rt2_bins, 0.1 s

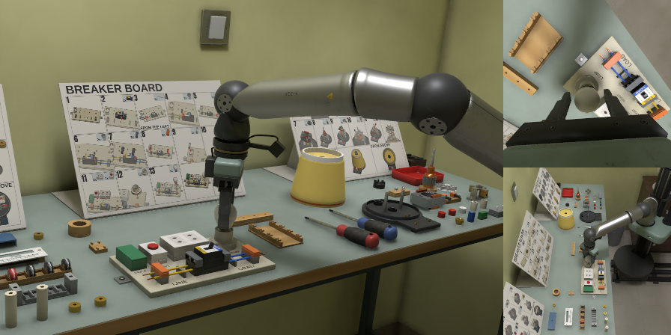R 700 -47 73, 0 1 -100, 0 100 1, 63. Camera 601 1122 500, 5 -96 -27, -99 -7 9

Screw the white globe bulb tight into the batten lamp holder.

0 128 128 128 128 128 128 114
